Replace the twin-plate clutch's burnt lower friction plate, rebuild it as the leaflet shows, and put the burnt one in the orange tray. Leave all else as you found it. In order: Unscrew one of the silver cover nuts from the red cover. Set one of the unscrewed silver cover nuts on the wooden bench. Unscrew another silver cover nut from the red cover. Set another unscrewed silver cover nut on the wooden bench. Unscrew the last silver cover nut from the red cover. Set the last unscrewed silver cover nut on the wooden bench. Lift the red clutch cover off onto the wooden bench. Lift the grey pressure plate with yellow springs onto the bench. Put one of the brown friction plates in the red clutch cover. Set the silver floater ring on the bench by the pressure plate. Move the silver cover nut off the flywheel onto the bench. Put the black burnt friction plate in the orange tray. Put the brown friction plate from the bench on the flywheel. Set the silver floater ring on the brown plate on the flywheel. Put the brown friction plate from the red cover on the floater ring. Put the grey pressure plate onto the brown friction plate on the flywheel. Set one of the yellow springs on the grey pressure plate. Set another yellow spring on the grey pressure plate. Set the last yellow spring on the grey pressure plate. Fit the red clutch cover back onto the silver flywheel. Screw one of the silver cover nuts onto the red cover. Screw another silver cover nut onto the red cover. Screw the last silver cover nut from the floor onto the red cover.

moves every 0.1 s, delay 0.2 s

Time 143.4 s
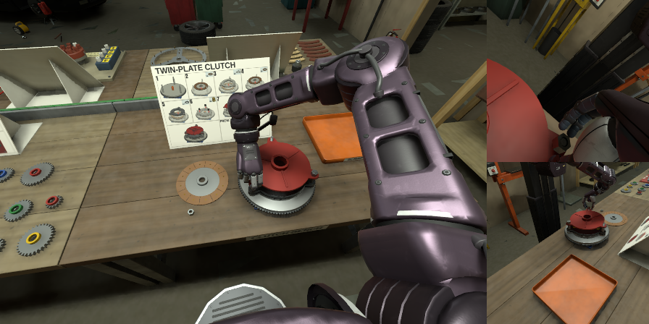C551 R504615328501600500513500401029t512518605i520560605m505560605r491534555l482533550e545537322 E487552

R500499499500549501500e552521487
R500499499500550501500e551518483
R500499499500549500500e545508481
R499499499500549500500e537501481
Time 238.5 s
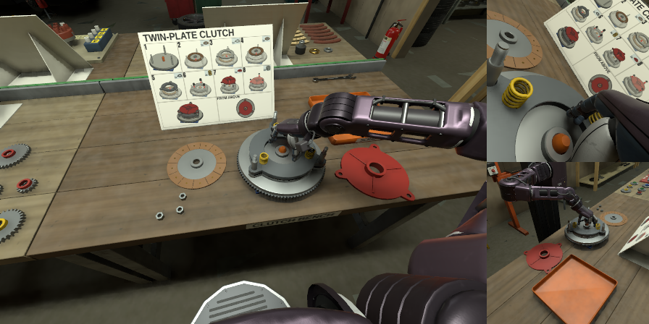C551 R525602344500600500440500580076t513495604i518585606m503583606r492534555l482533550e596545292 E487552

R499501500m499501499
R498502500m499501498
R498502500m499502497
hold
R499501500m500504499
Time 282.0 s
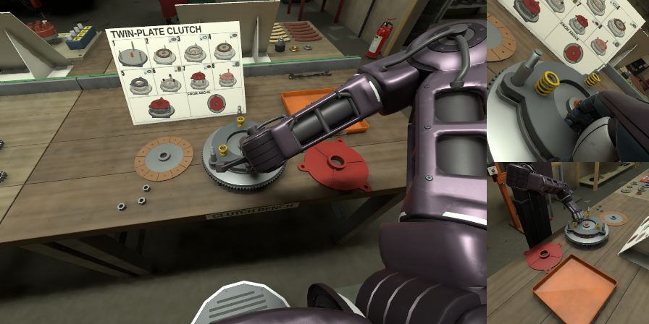C551 R499603332499600506487494599036t513515605i518564605m503564606r489569602l476560592e563530315 E487552

hold
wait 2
R499495499
R499494499
R499493499
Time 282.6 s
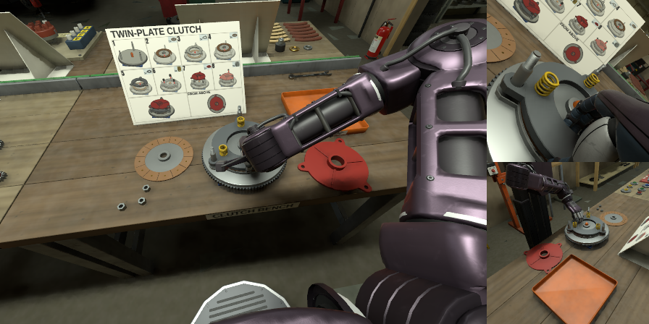C551 R499602332499600506487494599036t513515605i518564605m503564606r489569602l476560592e563530315 E487552

hold
hold
hold
hold
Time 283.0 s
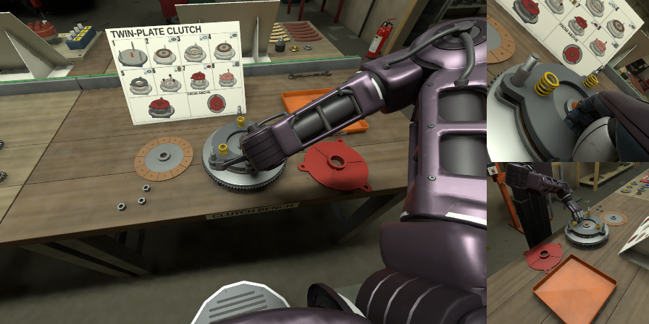C551 R499601333499600506487494599036t512515605i517563606m504564606r489568602l476560592e563529315 E487552

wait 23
Rt501528491i499485497m501491497r500497500
hold
hold
hold
hold
hold
hold
Rt503537486i500480495m501489496r500496500
Rt503539484i500479494m501488496r500495500
Rt503540484i500478494
hold
hold
hold
hold
hold
hold
R499495498502500501500
R499495498503500501500
R499495498504500501500e498494499
R499494498505500500500e496491499
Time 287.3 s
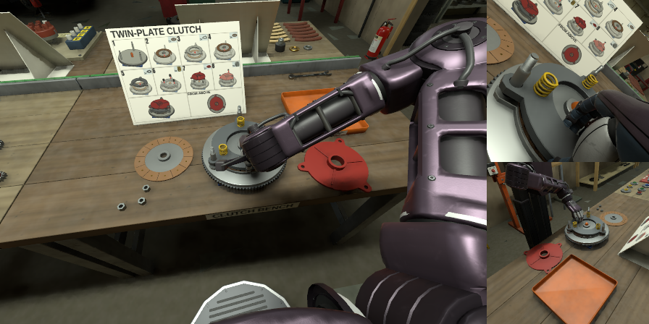C551 R499601332498600508487492599036t512515605i518563606m505564606r490568603l476560592e563530314 E487552

R499494498505500500500e496491499
R499494498e497492498
Re499493499
R499495498502499500500
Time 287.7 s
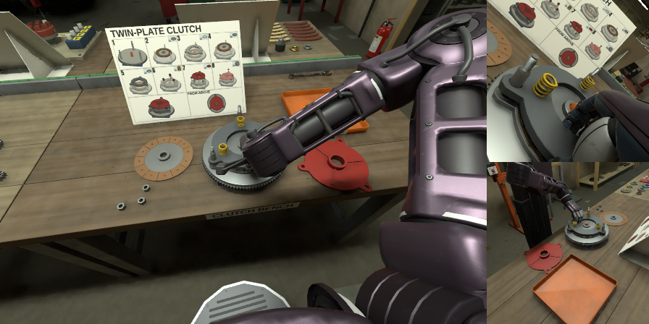C551 R499601332498599512488488598036t512515605i518563606m505564606r490568603l476560592e561527314 E487552

hold
hold
R499497499
R499498499
R499499499t504540483m499487495r500495499
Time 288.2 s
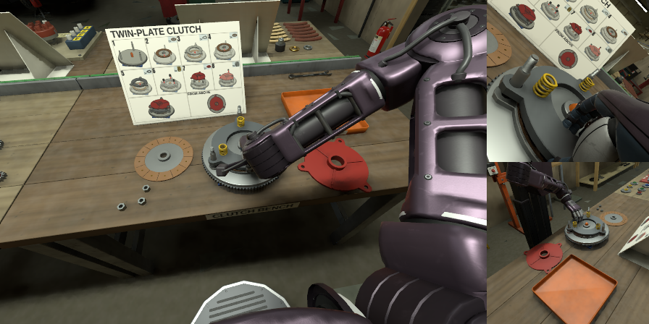C551 R499601332498599512487487598036t513515605i518563606m505564606r490568603l476560592e561527315 E487552

R499500499
R499500498
R499499498
hold
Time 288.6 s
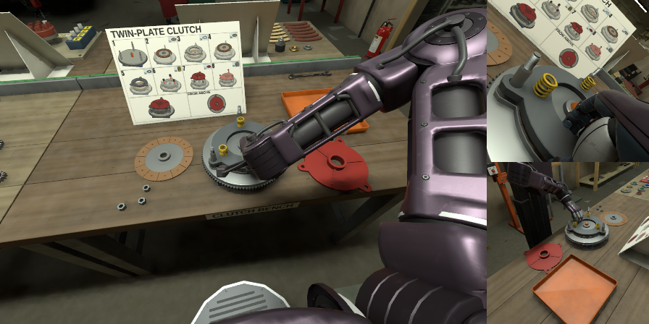C551 R499602333498599513487487598036t513515605i518563606m504563605r490567602l476560592e561528315 E487552

hold
Rt501521495i500489498m500494498r500498500
Rt500499500i500499500m500499500r500499500
Rt500498500i500502500m500502500r500502500l500502500
Rt500496500i500504500m500504500r500504500l500505500
R500499498t500490499i500509499m500510499r500511500l500513500
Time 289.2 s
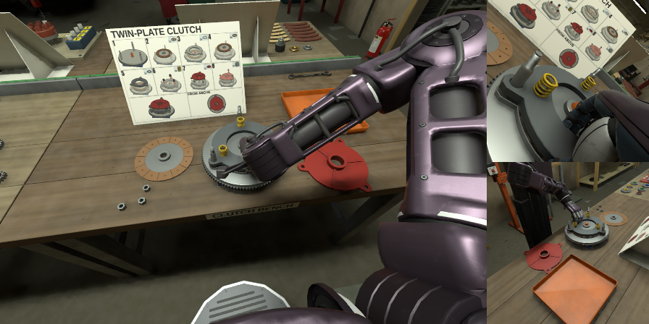C551 R499602333498599513487486598040t513512605i517565606m504565606r489568602l476560592e561528315 E487552

Rt500487499i500514499m500513500r500512500l500515499
Rt500492500i500508500m500507500r500506500
Rt500498500r500498500l501505499
Ri500498500m500499500
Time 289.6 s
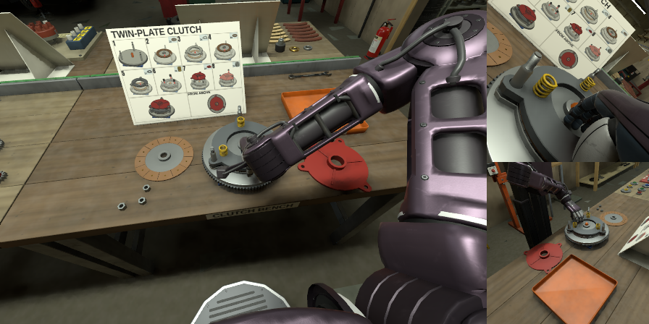C551 R499602333497599514487486598063t513501604i518577605m504577605r489580602l476575591e561528315 E487552

hold
hold
hold
R499495499
R499490499
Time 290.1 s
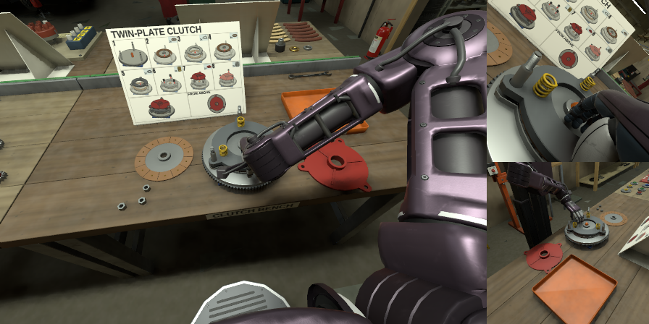C551 R499602332497599514487486598061t513503604i517575605m504576605r489576602l477577591e561528315 E487552

R499487499
R499485499499500500500
R498476498496498499500e507479489
R496467496492495498500e509471484
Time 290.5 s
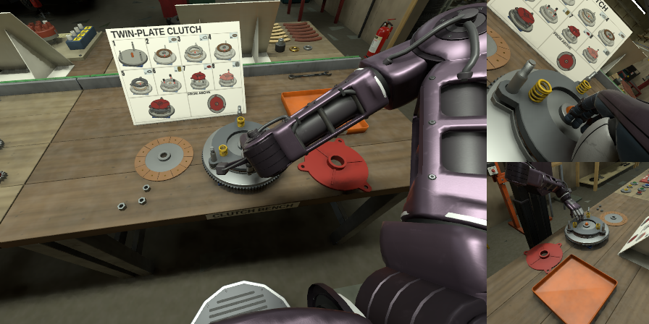C551 R499598332497599513487486598061t513503604i517575605m504576605r489576602l477577591e562526314 E487552

R491465492491493498500e507471483
R488470489492492498500e503478487
R485480487495488499500e501486492
R484490486498484500500e500493496
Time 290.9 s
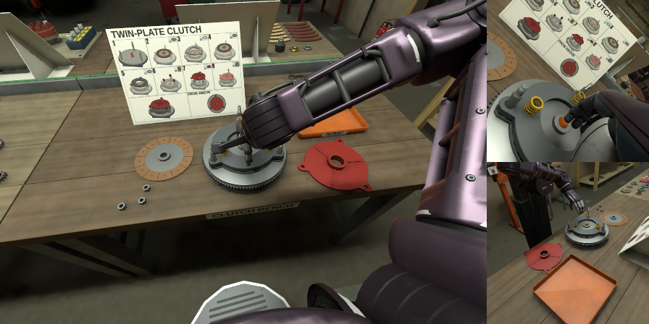C551 R496584330499600502478498598061t513503604i517575605m504576605r489576602l477577591e564514308 E487552

R483498484499483500500
R480501482500482500500
R478501481500482500500
R478501481500482500500
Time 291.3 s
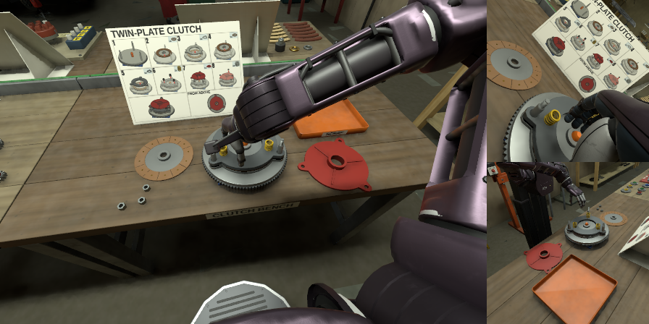C551 R489582323499600500456500590061t513503604i518575605m504576605r489576602l477577591e563512308 E487552

R478501482500483500500
R480501483500484500500
R487500489499489500500
R495500495
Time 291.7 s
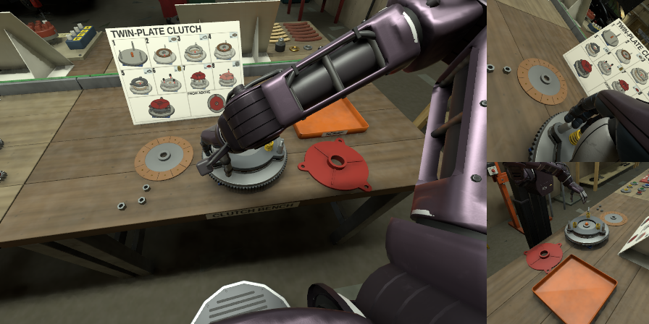C551 R481583316500600500435500576061t513503604i518575605m504576605r489576602l477577591e558512310 E487552

hold
hold
hold
hold
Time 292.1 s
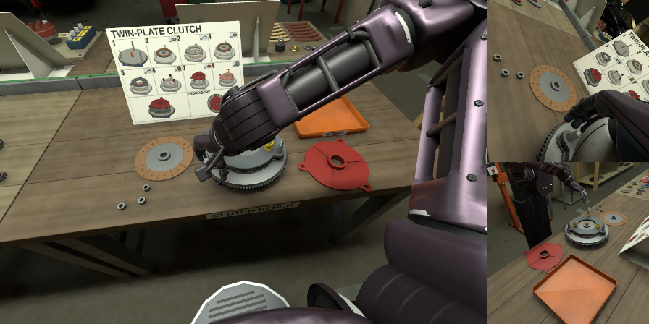C551 R480583315500600499432501574061t513503604i518575605m504576605r489576602l477577591e557512310 E487552

hold
R498500500
hold
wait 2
B501501500
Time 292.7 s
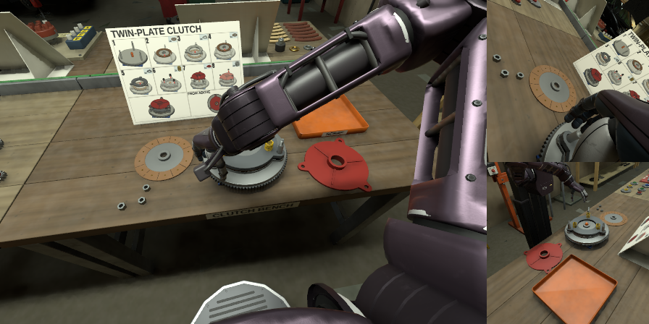C551 R480583315500600499432501574061t513503604i518575605m504576605r489576602l477577591e557512310 E487552

B504508500
B510522500
B517536500
B522545500
B523546500
